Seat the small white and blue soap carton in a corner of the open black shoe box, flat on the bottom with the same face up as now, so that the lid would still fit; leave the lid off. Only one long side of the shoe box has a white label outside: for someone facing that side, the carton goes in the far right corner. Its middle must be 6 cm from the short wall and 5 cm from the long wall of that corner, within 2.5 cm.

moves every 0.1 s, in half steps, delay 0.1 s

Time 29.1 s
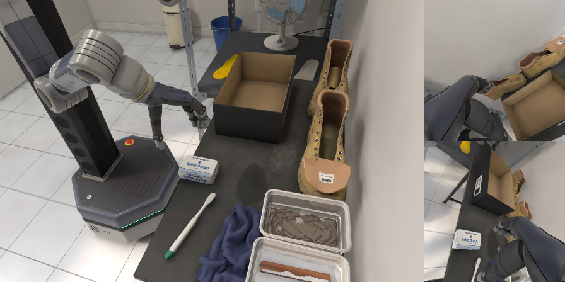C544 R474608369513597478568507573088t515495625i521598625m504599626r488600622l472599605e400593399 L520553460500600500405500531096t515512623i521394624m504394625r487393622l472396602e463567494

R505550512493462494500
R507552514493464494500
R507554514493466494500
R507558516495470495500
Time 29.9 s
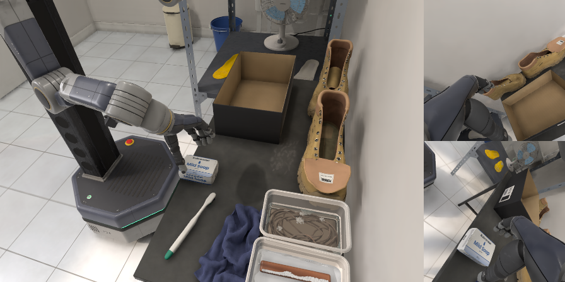C544 R478630374528594479535510593088t515495625i521598625m504599626r488600622l472599605e397594401 L520553460500600500405500531096t515512623i521394624m504394625r487393622l472396602e463567494

R499500504500500500500
R498498501
hold
hold
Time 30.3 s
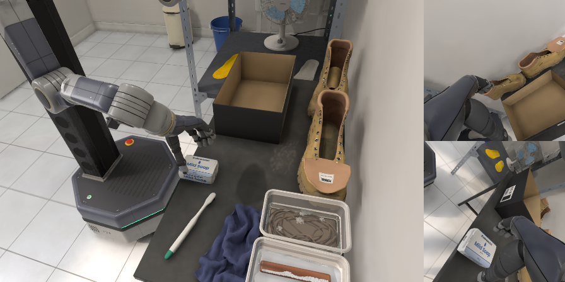C544 R478631375529594479535510593088t515495625i521598625m504599626r488600622l472599605e397594401 L520553460500600500405500531096t515512623i521394624m504394625r487393622l472396602e463567494

hold
R498496501
hold
hold
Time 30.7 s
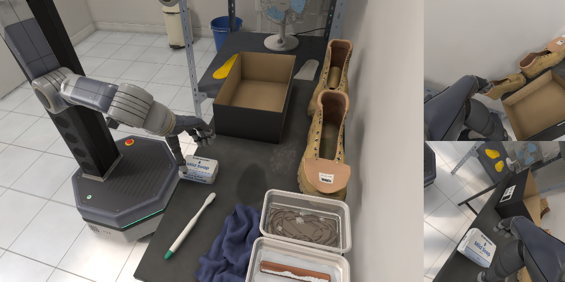C544 R478630375529594479535510593088t515495625i521598625m504599626r488600622l472599605e397594401 L520553460500600500405500531096t515512623i521394624m504394625r487393622l472396602e463567494

R500500502
R500512502
R500526502
R497536503
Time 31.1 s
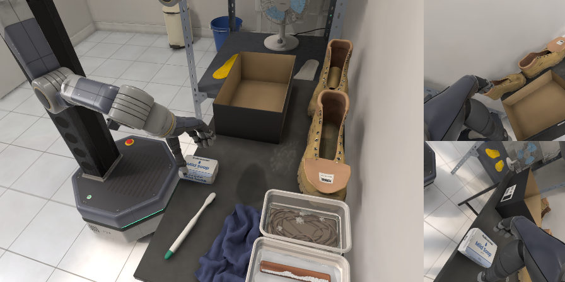C544 R478632375529594479535510593088t515495625i521598625m504599626r488600622l472599605e397595401 L520553461500600500405500531096t515512623i521394624m504394625r487393622l472396602e463567494

R497540503
R497536503
R500528502
R500516502
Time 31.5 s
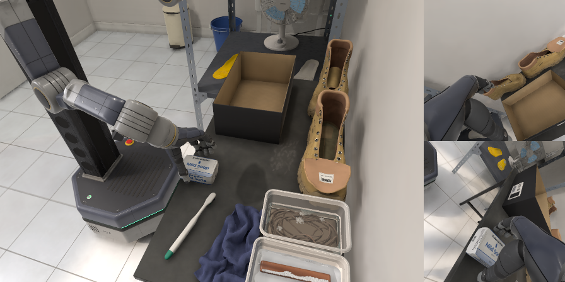C544 R478641375528594479535510593088t515495625i521598625m504599626r488600622l472599605e396595403 L520553460500600500405500531096t515512623i521394624m504394625r487393622l472396602e463567494

hold
hold
hold
Rt500508500i500491500m500492500r500492500l501495502
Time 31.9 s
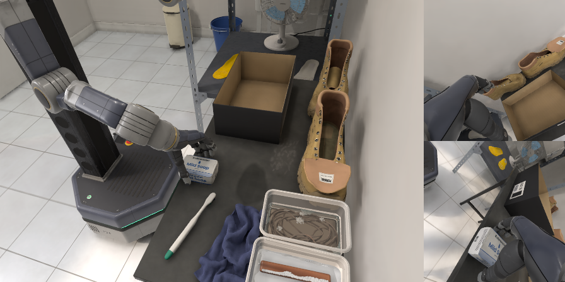C544 R478642375529594479535510593088t515495625i521598625m504599626r488600622l472599605e396595403 L520553460500600500405500531096t515512623i521394624m504394625r487393622l472396602e463567494

R498500501t500511500i500487500m500489500r500488500l501492503
Rt500510500i500487500m500489500r500488500
Rt500509500i500488500m500488500r500488500l500491502
Rt500510500i500494500m500489500r500490500l500491501
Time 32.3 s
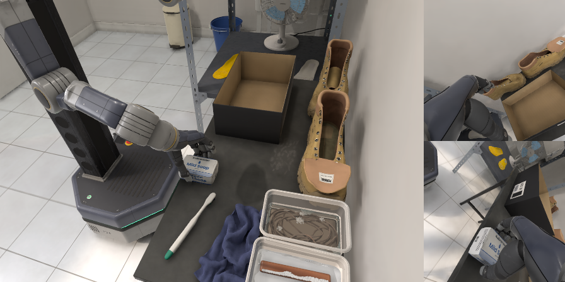C544 R478642375529594479535510593066t515505625i521585625m504588626r488587622l473592608e395595403 L520553460500600500405500531096t515512623i521394624m504394625r487393622l472396602e463567494

Rt500509500i500501500m500495500r500495500l500492501
Rt500502500i500498500m500500499l500493500
R500496500t500513499i500491499m500497499r500499500
R500482502t501524497i500485498m500493498r500497500
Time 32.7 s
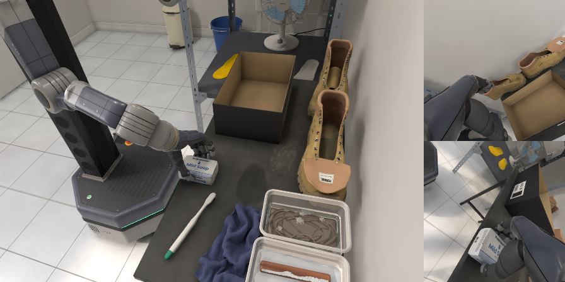C544 R478642375529594479535510593060t516508625i521583625m504583625r487582622l473581609e395595403 L520553460500600500405500531096t515512623i521394624m504394625r487393622l472396602e463567494

R501464502t501528496i499485499m500492499r500496499
R504442507t501529495i499483498m500490498l500499500
R509426514t500529495i499482498m500489499r500496499l500497500
R521416525
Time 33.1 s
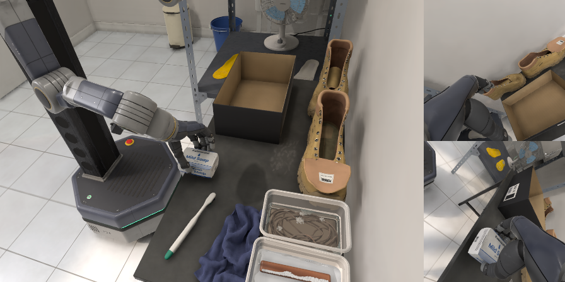C544 R479633376529594479535510593056t516510625i521581625m504582625r487581621l473579609e396595402 L520553460500600500405500531096t515512623i521394624m504394625r487393622l472396602e463567494

R533414536m501490498
R542422549
R548434559
R547444560
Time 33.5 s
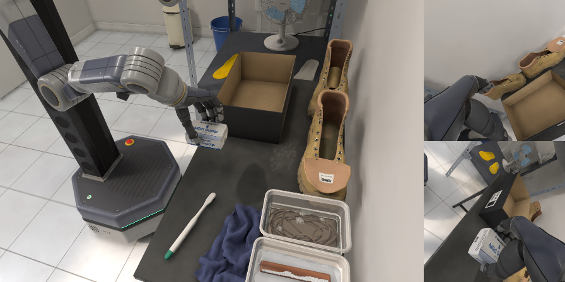C544 R487616384528594479535510593056t516510625i521581625m504581625r487581621l473576609e402592401 L520553460500600500405500531096t515512623i521394624m504394625r487393622l472396602e463567494

R542452555
R534464541
R523476524
R510488511t499529494r501496500
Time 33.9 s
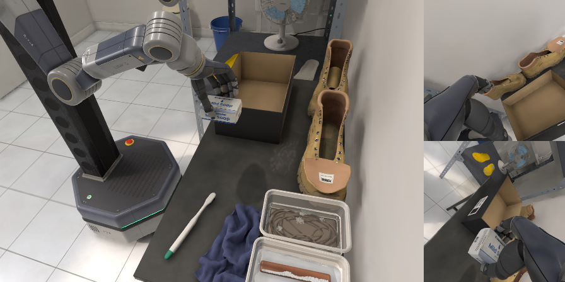C544 R496607394528594479535510593056t516510625i521581625m504581625r487581621l473576609e410589401 L520553461500600500405500531096t515512623i521394624m504394625r487393622l472396602e463567494

hold
R498498501500498498500
hold
hold
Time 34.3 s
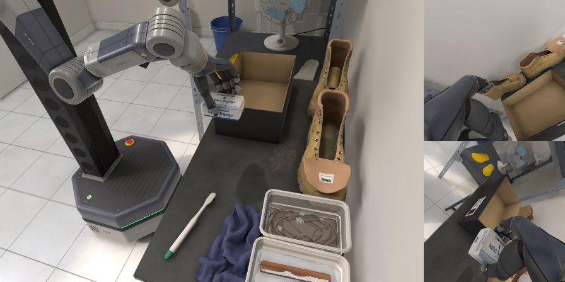C544 R497607395529593480534510593056t515510624i521581625m504581625r488581622l473576609e411588401 L520553461500600500405500531096t515512623i521394624m504394625r487393622l472396602e463567494

R509498514t499528496i500484498
R522496530
R537494546t499527496i500485498m500491498
R548492557t500526496i500486498r500497500
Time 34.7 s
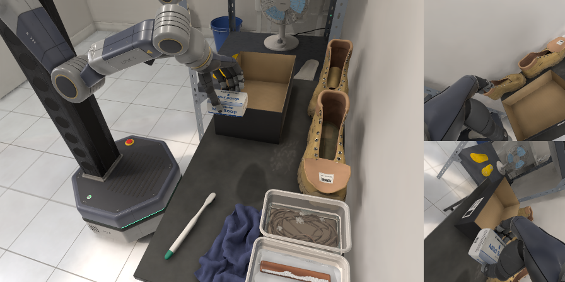C544 R500606399529594480534510593056t514509624i521580626m504581625r488581622l473576609e413587401 L520553460500600500405500531096t515512623i521394624m504394625r487393622l472396602e463567494

R560492570m500492499
R566492577
R569502580
R567520573
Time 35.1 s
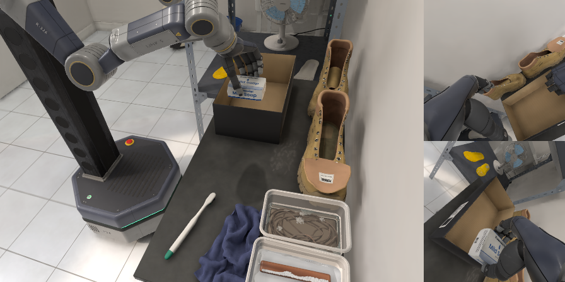C544 R514606414529594480534510593056t514509624i521580626m504581626r488581622l473576609e422582405 L520553461500600500405500531096t515512623i521394624m504394625r487393622l472396602e463567494

R550554549
R530584519t501527496m500491498 L498500501
R514598495
R502594484
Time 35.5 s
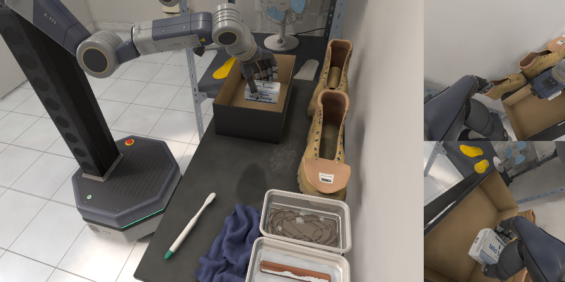C544 R524619423528594479534510593056t514510624i521580626m504581626r488581622l473576609e428577409 L520554461500600500405500531096t515512623i521394624m504394625r487393622l472396602e463567494

R496580483
R497562485
R500544490
R499532494
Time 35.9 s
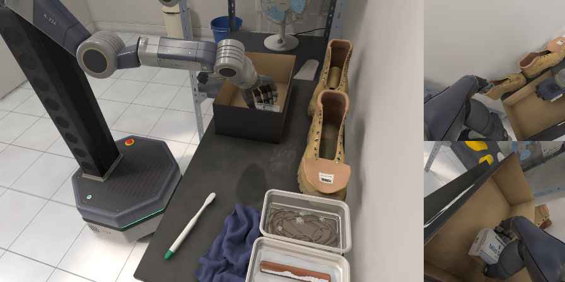C544 R525636419529594480534510593056t514509624i521580626m504581626r488581622l473576609e428577410 L520554461500600500405500531096t515512623i521394624m504394625r487393622l472396602e463567494

R497524497t502527496
R496520499
R496512499
R498502500
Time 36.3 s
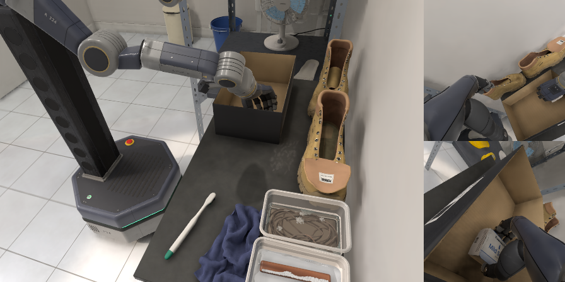C544 R525641418529594480534510593056t515509624i521580626m504581625r488581622l473576609e429576410 L520554461500600500405500531096t515512623i521394624m504394625r487393622l472396602e463567494

hold
hold
R498498501t501514499i500492499m500496499r500498500
R498494501t499500500i500500501m500499500r500500501
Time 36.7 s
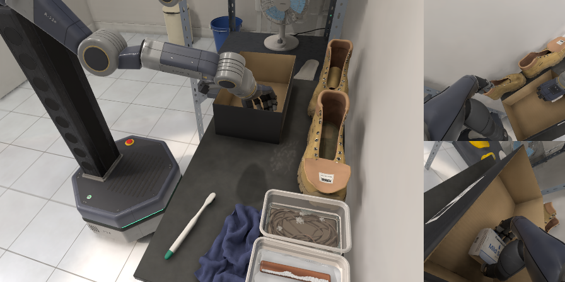C544 R525641418529593480534509593056t515509624i521580626m504581625r488581622l473576609e429576410 L520554461500600500405500531096t515512623i521394624m504394625r487393622l472396602e463567494

Rt500499500i500502500m500502500r500502500l500502500
R498492500t500498500i500503500m500503500r500503500l500503500
R496482499t500497500i500504500m500504500r500504499l500505500
R496470501t500495500i500507500m500506500r500506500l500511500
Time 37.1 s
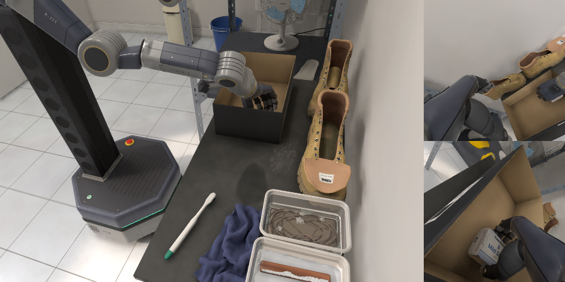C544 R525641418529593480534510593061t515507624i521583626m504583626r488583622l473578609e429576410 L520554461500600500405500531096t515512623i521394624m504394625r487393622l472396602e463567494

R494458501t500497500i500505500r500505500l500512500
R495446503t500499500
R496432509t500501500
R494420517499500498500
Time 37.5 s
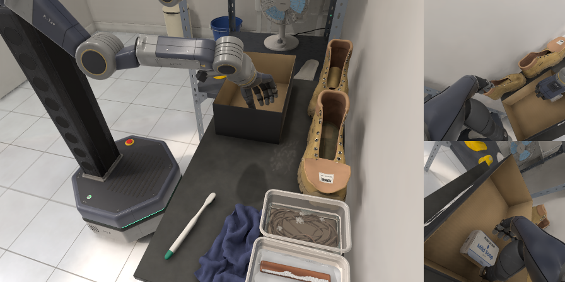C544 R524630419529593480534510593070t515503624i521589626m504589626r488589622l472591609e427578409 L520554461500600500405500531096t515512623i521394624m504394625r487393622l472396602e463567494

R490408524497500493500
R483406527498500489500
R467412525499500485500
R448426521498500483500
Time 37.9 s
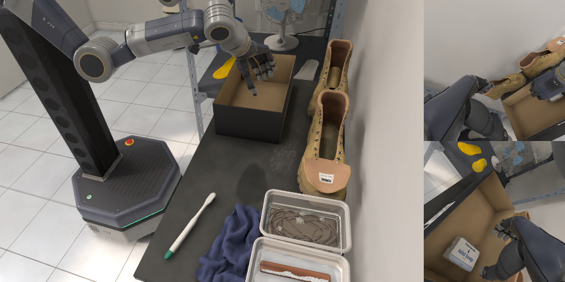C544 R522611424535591478535509593070t515504624i521589626m504589626r488589622l472591609e425580410 L520554461500600500405500531096t515512623i521394624m504394625r487393622l472396602e463567494

R428444520497500485500
R413460519497500485500
R414470515499500487500
R426474509498500489500
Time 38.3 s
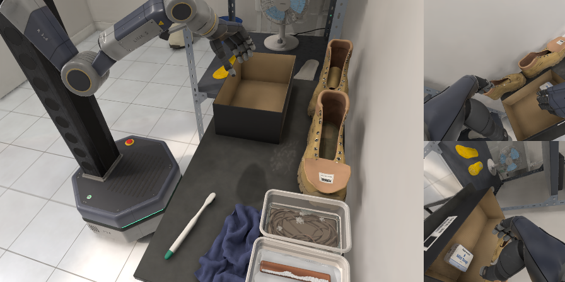C544 R507599428547585477536506593070t515504624i521589626m504589626r488589622l472591609e413590411 L520554461500600500405500531096t515512623i521394624m504394625r487393622l472396602e463567494

R447480508
R464488506499500498500
R481494504
hold
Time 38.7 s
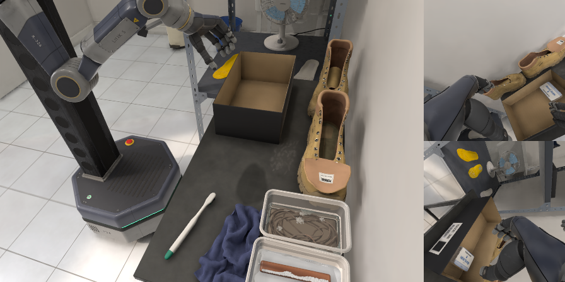C544 R497595430550583476536505593070t515504624i521589626m504589626r488589622l472591609e403595413 L520554461500600500405500531096t515512623i521394624m504394625r487393622l472396602e463567494

hold
hold
hold
hold
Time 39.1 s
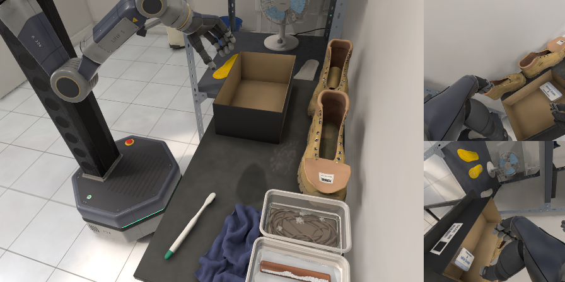C544 R496595430550583476536505593070t515504624i521589626m504589626r488589622l472591609e403595413 L520554461500600500405500531096t515512623i521394624m504394625r487393622l472396602e463567494

hold
hold
hold
hold
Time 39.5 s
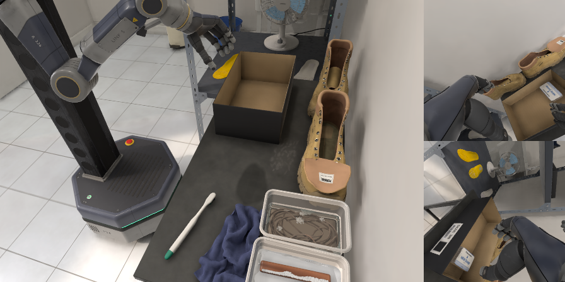C544 R496595430550583476536505593070t515504624i521589626m504589626r488589622l472591609e403595413 L520554461500600500405500531096t515512623i521394624m504394625r487393622l472396602e463567494

hold
hold
hold
hold
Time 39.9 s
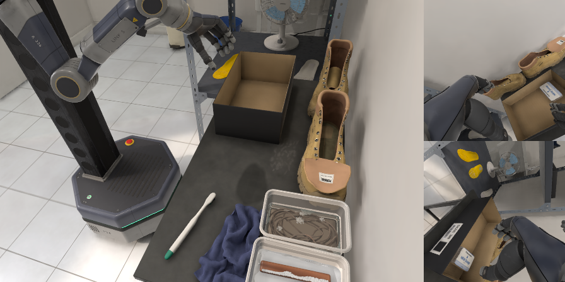C544 R496595430550583476536505593070t515504624i521589626m504589626r488589622l472591609e403595413 L520554461500600500405500531096t515512623i521394624m504394625r487393622l472396602e463567494

hold
hold
hold
hold
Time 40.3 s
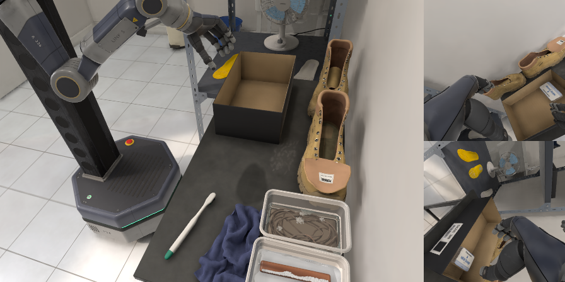C544 R496595430550583476536505593070t515504624i521589626m504589626r488589622l472591609e403595413 L520554461500600500405500531096t515512623i521394624m504394625r487393622l472396602e463567494

done
